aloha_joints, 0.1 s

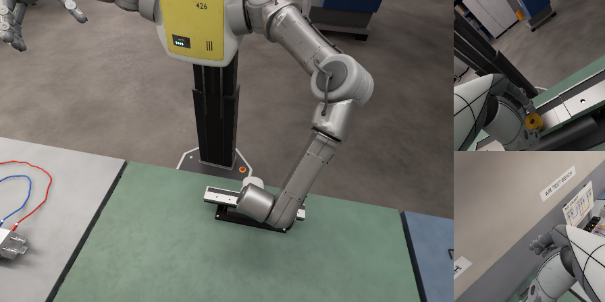R joints 103 68 -53 121 -109 92 -31, 560 -101 1511, 58 62 -53, 65 -74 -17, 104, tips 9 -10 133, 25 112 135, 7 113 135, -11 113 131. L joints 82 55 -125 75 -45 74 22, 511 327 965, 0 0 -100, 99 17 0, 21, tips 15 -32 134, 25 -70 136, 6 -67 135, -12 -63 132. Torso joints 890. Camera 911 333 1727, -60 -16 -79, -27 96 2
[1.426, 0.955, -2.179, 1.311, -0.788, 1.284, 0.377, 0.20, 0.015, -0.032, 0.134, 0.025, -0.070, 0.136, 0.006, -0.067, 0.135, -0.012, -0.063, 0.132, 1.806, 1.195, -0.918, 2.108, -1.902, 1.601, -0.540, 1.00, 0.009, -0.010, 0.133, 0.025, 0.112, 0.135, 0.007, 0.113, 0.135, -0.011, 0.113, 0.131, 0.890]

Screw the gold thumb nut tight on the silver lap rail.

[1.485, 0.873, -2.198, 1.360, -1.045, 1.346, 0.142, 0.06, 0.017, -0.051, 0.128, 0.023, -0.054, 0.131, 0.007, -0.062, 0.133, -0.012, -0.063, 0.132, 1.806, 1.194, -0.918, 2.107, -1.902, 1.601, -0.541, 1.00, 0.009, -0.010, 0.133, 0.025, 0.112, 0.135, 0.007, 0.113, 0.135, -0.011, 0.113, 0.131, 0.890]
